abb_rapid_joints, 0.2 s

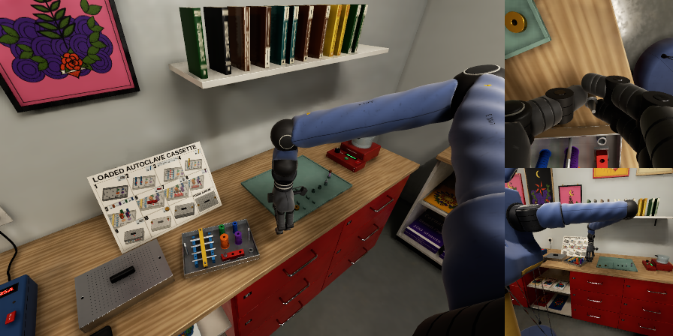R joints 104 59 -119 121 -73 -1 -16, 600 -371 92, -4 0 -100, -97 24 4, 0, tips 0 -13 175, 15 2 174, -15 14 178. Torso joints 782. Base. Camera 135 -46 754, 74 -34 -59, -42 -91 0
MoveAbsJ [104.4,58.8,-119.3,121.3,-73.1,-0.6,-16.0], vmax, fine, tool0;
g_MoveTo 0.0;
Set_thumb [0.0,-12.6,175.1];
Set_index [15.2,2.0,174.4];
Set_middle [-15.2,13.6,178.1];
Set_torso [782.3];
Set_base [0.0,0.0,0.0];

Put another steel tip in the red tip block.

MoveAbsJ [103.2,53.2,-117.9,122.9,-71.9,-0.2,-8.4], vmax, fine, tool0;
Set_thumb [0.0,-3.7,170.8];
Set_index [15.2,0.8,173.2];
Set_middle [-15.2,1.4,172.9];
Set_base [0.0,-0.1,0.0];
